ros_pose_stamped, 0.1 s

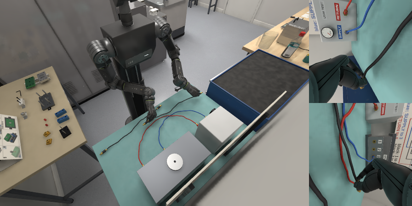R 345 -118 51, 10 -70 -71, 99 14 0, 0, tips 13 29 105, 14 46 106, 6 37 54, -8 36 48, -18 35 44. L 387 320 50, 12 71 -69, -99 16 0, 0, tips 12 -29 105, 14 -46 106, 6 -37 58, -8 -34 51, -18 -34 46. Base. Camera 824 -344 921, -53 32 -79, 58 81 -6
right_pose: {position: {x: 0.3454, y: -0.1182, z: 0.0507}, orientation: {x: 0.604, y: 0.698, z: -0.250, w: 0.290}}
right_gripper: {position: 0.0000}
right_thumb: {thumb_x: 0.0125, thumb_y: 0.0289, thumb_z: 0.1049}
right_index: {index_x: 0.0136, index_y: 0.0456, index_z: 0.1059}
right_middle: {middle_x: 0.0055, middle_y: 0.0372, middle_z: 0.0543}
right_ring: {ring_x: -0.0082, ring_y: 0.0358, ring_z: 0.0482}
right_little: {little_x: -0.0185, little_y: 0.0346, little_z: 0.0439}
left_pose: {position: {x: 0.3869, y: 0.3202, z: 0.0497}, orientation: {x: -0.596, y: 0.701, z: 0.252, w: 0.300}}
left_gripper: {position: 0.0000}
left_thumb: {thumb_x: 0.0125, thumb_y: -0.0286, thumb_z: 0.1051}
left_index: {index_x: 0.0135, index_y: -0.0457, index_z: 0.1062}
left_middle: {middle_x: 0.0056, middle_y: -0.0367, middle_z: 0.0576}
left_ring: {ring_x: -0.0079, ring_y: -0.0344, ring_z: 0.0509}
left_little: {little_x: -0.0177, little_y: -0.0340, little_z: 0.0460}
base: {forward: 0.0000, left: 0.0000, turn_left: 0.000}

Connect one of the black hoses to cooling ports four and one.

right_pose: {position: {x: 0.3786, y: -0.1267, z: 0.0703}, orientation: {x: 0.578, y: 0.725, z: -0.236, w: 0.292}}
right_thumb: {thumb_x: 0.0129, thumb_y: 0.0386, thumb_z: 0.1020}
right_index: {index_x: 0.0155, index_y: 0.0360, index_z: 0.1030}
right_middle: {middle_x: 0.0055, middle_y: 0.0372, middle_z: 0.0542}
right_ring: {ring_x: -0.0082, ring_y: 0.0360, ring_z: 0.0480}
right_little: {little_x: -0.0183, little_y: 0.0346, little_z: 0.0438}
left_pose: {position: {x: 0.4122, y: 0.2852, z: 0.0690}, orientation: {x: -0.568, y: 0.724, z: 0.240, w: 0.309}}
left_gripper: {position: 0.0005}
left_thumb: {thumb_x: 0.0132, thumb_y: -0.0367, thumb_z: 0.1027}
left_index: {index_x: 0.0145, index_y: -0.0378, index_z: 0.1042}
left_middle: {middle_x: 0.0056, middle_y: -0.0366, middle_z: 0.0575}
left_ring: {ring_x: -0.0080, ring_y: -0.0344, ring_z: 0.0508}
left_little: {little_x: -0.0174, little_y: -0.0341, little_z: 0.0459}
base: {forward: -0.0002, left: 0.0000, turn_left: 0.000}
